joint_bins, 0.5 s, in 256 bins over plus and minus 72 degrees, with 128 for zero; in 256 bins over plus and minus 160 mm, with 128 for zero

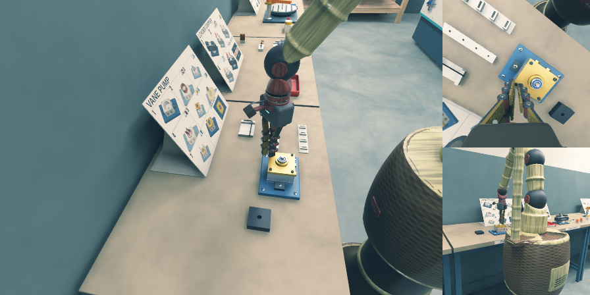R joints 11 10 35 101 0 34 137, 519 -94 82, 1 0 -100, -52 85 0, 7. Torso joints 280. Camera 585 487 613, 11 -73 -67, -99 -11 -4

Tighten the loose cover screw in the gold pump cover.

128 128 128 128 127 129 170 0 128
